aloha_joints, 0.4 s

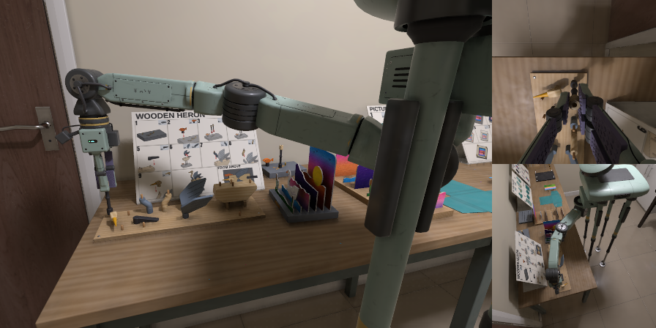R joints -47 103 -98 34 -76 96 -13, 525 631 110, 0 0 -100, 100 8 0, 12. Torso joints 618. Base. Camera -156 398 364, 93 -19 -31, -20 -98 1
[-0.826, 1.792, -1.714, 0.602, -1.326, 1.673, -0.227, 0.10, 0.618, 0.000, 0.000, 0.000]

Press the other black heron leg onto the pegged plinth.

[-0.698, 1.877, -1.667, 0.776, -1.286, 1.722, -0.171, 0.05, 0.618, 0.000, 0.000, 0.000]
